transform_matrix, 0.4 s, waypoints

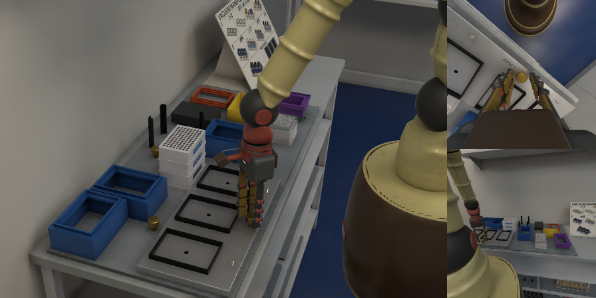R 440 101 927, 0 0 -100, -46 89 0, 39. Base. Camera 443 1133 1752, 5 -84 -53, -100 -8 3
matrix: -0.890 -0.455 0.003 0.440 -0.455 0.890 -0.002 0.101 -0.002 -0.003 -1.000 0.927; gripper: 0.039
base: 0.000 0.000 0.000

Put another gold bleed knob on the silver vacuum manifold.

matrix: -0.860 -0.511 0.000 0.448 -0.511 0.860 -0.003 0.100 0.002 -0.002 -1.000 0.961
